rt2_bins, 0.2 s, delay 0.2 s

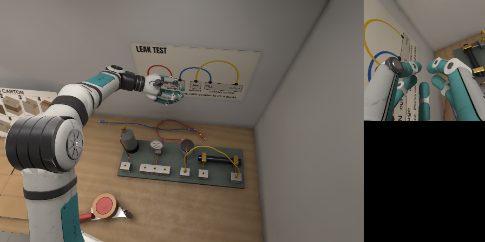R 736 12 412, 41 -81 -43, -24 36 -90, 25, tips 0 -21 147, 19 -6 146, 12 17 147, -12 16 147, -19 -7 147. Base. Camera 235 -199 1069, 49 19 -85, 37 -93 0

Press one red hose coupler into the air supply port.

0 130 128 92 139 139 119 197 128 125 128 132 127 128 130 131 128 126 131 128 125 127 128 128 128 128
